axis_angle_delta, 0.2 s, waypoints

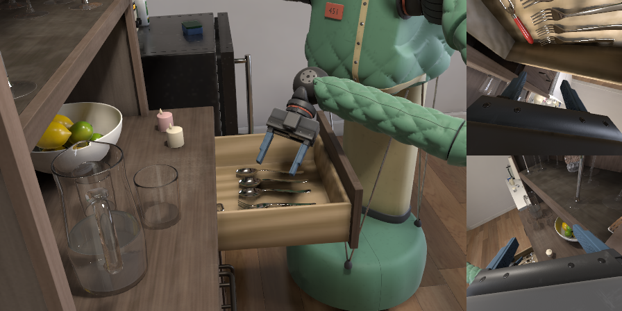R 652 -192 552, 81 40 -44, 43 -90 -3, 110. L 651 127 157, 77 9 -63, -27 94 -19, 69. Camera 1388 707 707, -63 -61 -49, -67 74 -5

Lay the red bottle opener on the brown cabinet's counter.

right position: 0.0 0.0 0.0; rotation: -0.50 -0.84 0.23 0.1
left position: 0.6 -1.4 -0.8; rotation: 0.88 -0.43 0.19 2.2
